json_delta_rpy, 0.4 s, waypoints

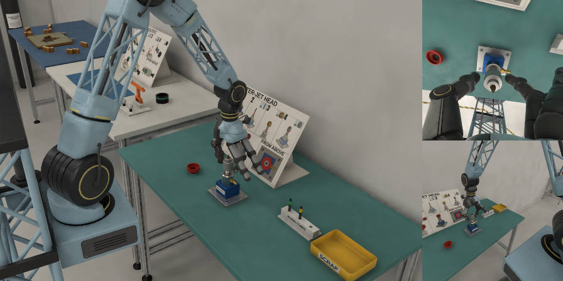R 585 154 943, 0 1 -100, 24 -97 -1, 54, tips 0 -39 176, 30 125 157, 0 38 178, -30 125 157. Camera -50 -953 1734, 40 78 -48, 89 -46 0

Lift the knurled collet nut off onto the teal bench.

{"arm": {"position": {"x": -0.1, "y": -0.4, "z": -0.6}, "rotation": {"roll": -0.3, "pitch": 0.3, "yaw": -43.0}, "thumb": {"thumb_x": 0.0, "thumb_y": -1.1, "thumb_z": 0.2}, "index": {"index_x": 0.0, "index_y": -0.9, "index_z": 0.9}, "middle": {"middle_x": 0.0, "middle_y": 0.3, "middle_z": 0.3}, "ring": {"ring_x": 0.0, "ring_y": 0.3, "ring_z": 0.3}}}
